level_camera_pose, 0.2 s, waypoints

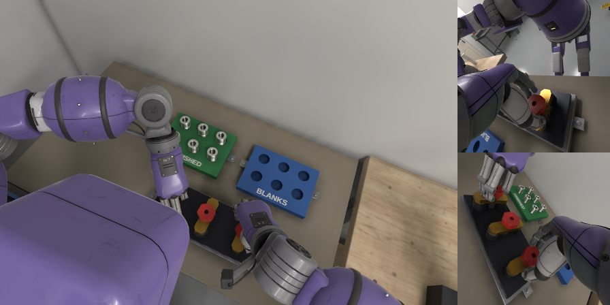R 76 608 141, 1 100 -1, -17 1 99, 51, tips 15 13 124, 24 80 126, 6 79 126, -10 40 66. L -96 609 221, -1 100 1, -30 -1 95, 51, tips 15 -14 124, 23 -80 125, 6 -80 125, -10 -40 66. Camera 709, 6 87 48, 100 -7 0
R519652285501600499483501599051t500500500i500500500m500500500r500500500 L476652305499600501470499595051t500500500i500500500m500500500r500500500

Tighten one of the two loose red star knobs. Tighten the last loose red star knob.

R519652286500600500419500559052t500499500 L476652305500600500412500547052i501500500r500500499
